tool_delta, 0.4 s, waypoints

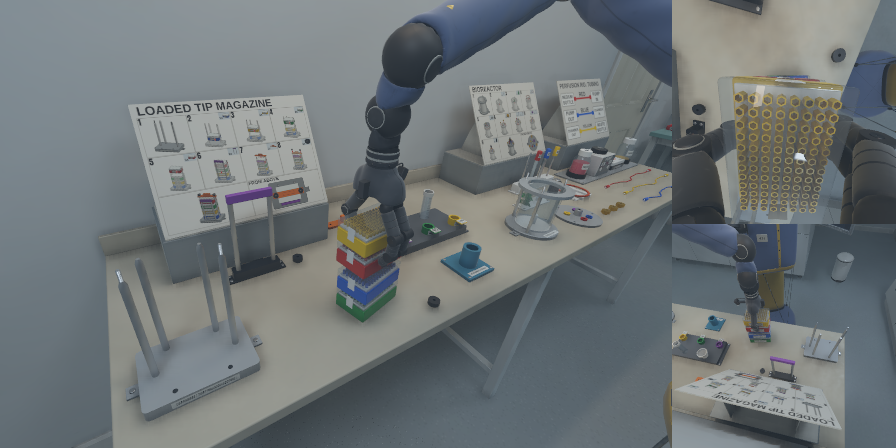R 90 383 577, -1 100 0, 67 1 -75, 76, tips 0 -51 177, 15 48 178, -15 48 178. Base. Camera 542, 2 50 86, 100 -4 0

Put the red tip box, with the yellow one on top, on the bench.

R482489476500500550485t500522496i500483497m500482497 B500500500
